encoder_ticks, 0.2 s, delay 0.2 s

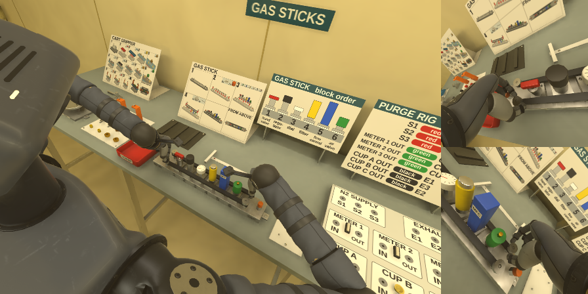R joints 56 53 -64 119 47 -71 44, 513 -174 906, -1 -1 -100, 95 32 -1, 13, tips 13 27 124, 20 65 125, 6 45 63, -10 43 56, -22 42 51. L joints 100 45 -117 130 47 -84 117, 462 183 907, 0 -1 -100, -92 -40 1, 11, tips 25 -29 123, 15 -66 125, 6 -45 63, -10 -41 56, -22 -42 51. Torso joints 677. Base. Camera 32 -277 1520, 67 34 -66, 52 -85 8
2686,2650,1322,3405,2579,1241,2552,13,13,27,124,20,65,125,6,45,63,-10,43,56,-22,42,51,3183,2558,716,3525,2587,1092,3376,11,25,-29,123,15,-66,125,6,-45,63,-10,-41,56,-22,-42,51,677,0,0,2048

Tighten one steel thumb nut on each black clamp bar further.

2743,2677,1299,3263,3001,1384,1875,14,15,26,124,16,65,125,6,44,71,-10,41,63,-21,40,56,3142,2416,788,3383,2827,859,3761,12,17,-27,124,15,-66,125,6,-44,71,-10,-41,63,-21,-40,57,675,0,0,2048
